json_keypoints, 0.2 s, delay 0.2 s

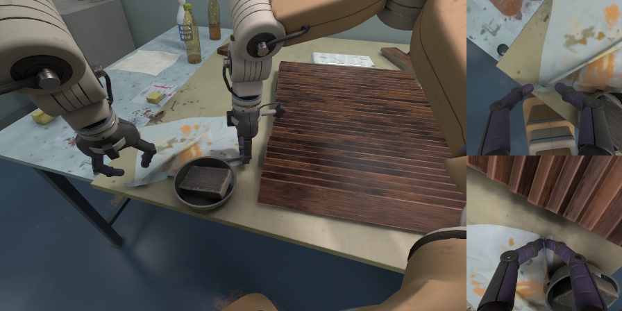R 429 -242 796, 0 0 -100, -94 34 0, 0, tips 0 -6 146, 0 7 146. L 484 9 836, 27 -5 -96, -7 -100 4, 35, tips 0 26 146, 0 -26 147. Camera 118 -40 1179, 61 -34 -72, -48 -88 0
{"right": {"points": [429.0, -242.1, 915.9, 438.3, -245.2, 795.9, 419.5, -238.4, 796.0], "thumb": [0.0, -6.5, 146.0], "index": [0.0, 7.5, 146.3]}, "left": {"points": [451.6, 15.3, 951.1, 482.2, -18.7, 836.8, 486.0, 36.5, 834.8], "thumb": [0.0, 26.2, 145.9], "index": [0.0, -25.7, 146.9]}}

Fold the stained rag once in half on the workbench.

{"right": {"points": [429.1, -242.3, 914.0, 438.4, -245.5, 794.0, 419.2, -238.5, 794.1], "thumb": [0.0, 26.8, 122.4], "index": [0.0, -38.7, 109.0]}, "left": {"points": [458.6, 19.9, 953.0, 493.1, -5.4, 838.7, 476.0, 35.7, 833.2], "thumb": [0.0, 24.4, 146.5], "index": [0.0, -22.4, 146.9]}}
